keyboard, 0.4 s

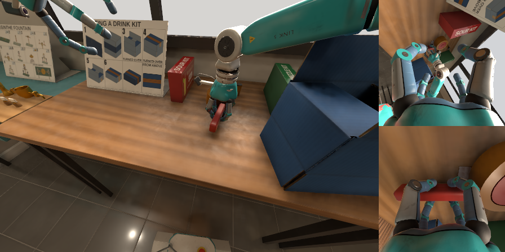R 106 282 355, 0 100 1, 93 0 36, 33, tips 0 -23 124, 23 0 124, 0 24 124, -24 0 124. L -189 38 335, 59 70 40, -56 0 83, 80, tips 0 46 123, 46 0 123, 0 -47 123, -47 0 123. Base. Head 6 44. Camera 312, 0 69 72, 100 0 0

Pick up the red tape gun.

R> x20 thumb 0 27 -15 index -31 0 -21 middle 0 -31 -22 ring 31 0 -21
